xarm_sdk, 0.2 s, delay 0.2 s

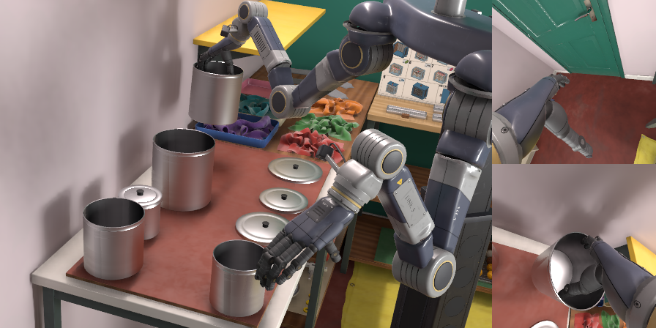R 276 -719 304, -9 6 -99, 59 -80 -11, 96, tips 19 -2 124, 21 132 106, 4 129 109, -12 130 105, -31 125 84. L 455 301 302, 0 0 -100, -98 -19 0, 96, tips 15 29 113, 21 -123 113, 4 -123 114, -13 -124 111, -29 -119 91. Base. Camera 896 1106 910, -34 -84 -42, -94 33 9
right.set_servo_cartesian([276.0, -718.7, 304.2, -174.0, 1.9, 36.3])
right.set_gripper_position(850)
right.move_thumb(18.9, -2.2, 123.7)
right.move_index(21.4, 131.6, 106.2)
right.move_middle(4.1, 129.2, 109.4)
right.move_ring(-12.2, 130.2, 104.6)
right.move_little(-30.6, 124.7, 83.7)
left.set_servo_cartesian([455.4, 300.7, 301.5, 179.9, -0.2, -79.2])
left.set_gripper_position(850)
left.move_thumb(14.9, 29.3, 113.0)
left.move_index(21.1, -122.7, 113.1)
left.move_middle(3.7, -123.2, 114.0)
left.move_ring(-12.5, -123.6, 110.6)
left.move_little(-28.8, -118.5, 90.9)
base.move(0.0, 0.0, 0.0)

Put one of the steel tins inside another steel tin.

right.set_servo_cartesian([311.9, -668.7, 343.8, -173.8, 2.8, 41.8])
right.move_thumb(29.2, -55.8, 78.8)
right.move_index(20.4, 133.0, 104.2)
right.move_middle(-1.0, 153.6, 87.4)
right.move_ring(-12.8, 144.3, 92.7)
right.move_little(-30.4, 124.7, 83.7)
left.set_servo_cartesian([455.6, 301.0, 301.4, 179.9, -0.3, -79.2])
left.move_thumb(14.4, 29.5, 112.8)
left.move_index(21.1, -122.5, 113.2)
left.move_middle(3.7, -123.2, 113.9)
left.move_ring(-12.5, -123.4, 110.7)
left.move_little(-29.2, -119.8, 89.5)
base.move(-0.1, 0.0, 0.0)
